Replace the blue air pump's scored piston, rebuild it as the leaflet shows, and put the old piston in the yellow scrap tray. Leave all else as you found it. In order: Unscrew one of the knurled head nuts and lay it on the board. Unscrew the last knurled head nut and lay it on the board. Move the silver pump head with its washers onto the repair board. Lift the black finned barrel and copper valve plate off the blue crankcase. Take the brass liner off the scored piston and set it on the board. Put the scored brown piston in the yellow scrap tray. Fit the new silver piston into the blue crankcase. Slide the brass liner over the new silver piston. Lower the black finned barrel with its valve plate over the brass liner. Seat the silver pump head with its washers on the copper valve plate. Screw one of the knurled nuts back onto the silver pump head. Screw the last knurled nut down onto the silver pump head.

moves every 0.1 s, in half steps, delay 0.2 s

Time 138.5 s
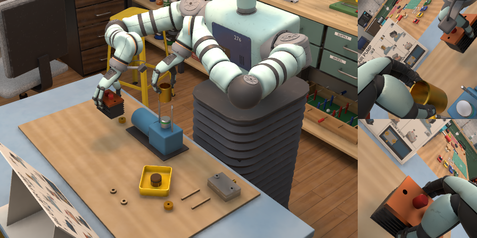C533 R443700578495600503420497440052t511506605i518570605m504571605e441671662 L489676563500600502583499555036t513486605i518437605m503438605e542648512

L504554505t501483496e499564503
Rt504539490 L504560501t501484497i499510498e504572501
L504558501t501485497m501505499e508568504
L504544501t501484497
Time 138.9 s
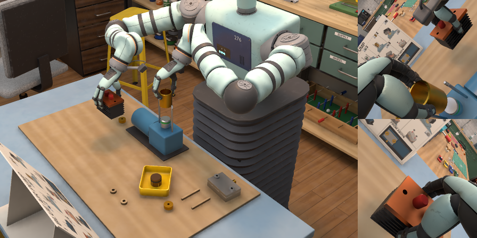C533 R443700578495600503420497440052t511506605i518570605m504571605e441671662 L489687565501600503583498556035t513485604i518437605m503438605e541658513

L504528501
L504512501
Rt505539490
hold
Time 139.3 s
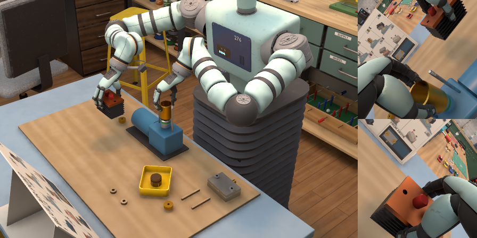C533 R443700578495600503420497440052t511506605i518570605m504571605e441671662 L489695565500600503583498555035t513485604i517437605m503437605e543666514

L503496501
hold
L503498501498500501500
L501500502
